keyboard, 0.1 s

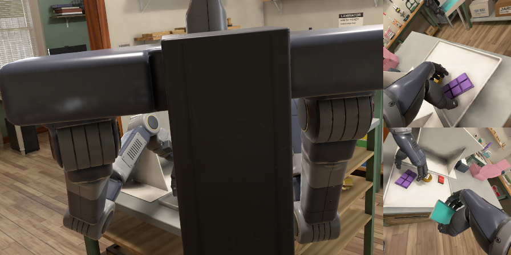R 160 393 1031, 0 100 0, -27 0 96, 53, tips 15 12 124, 21 80 125, 4 81 125, -12 81 122, -28 77 109. L -50 491 1094, -2 100 -1, -92 -2 -40, 72, tips 15 -3 125, 21 -90 126, 4 -91 125, -13 -91 122, -28 -92 108. Base. Camera 1385, -2 27 96, 100 9 0

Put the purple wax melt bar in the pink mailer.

R> x15 L> f8
